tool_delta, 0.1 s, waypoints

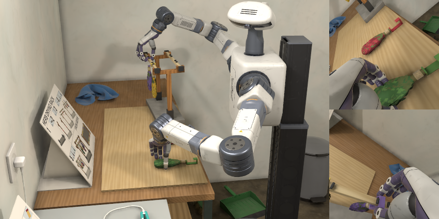R -91 546 2085, 9 100 2, -100 9 1, 24, tips 14 28 126, 23 60 126, 4 74 125, -13 75 122, -28 77 109. L -16 801 1493, -1 100 1, 11 1 -99, 42, tips 17 -13 125, 21 -70 125, 4 -71 125, -13 -87 121, -28 -89 109. Base. Camera 827, -1 37 93, 100 2 0

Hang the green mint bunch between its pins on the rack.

R500500502500500500486t501502500i500498499m500500500r500500500l500500500 L500501497500501500486t500489499i500507498m500506497 B500500500
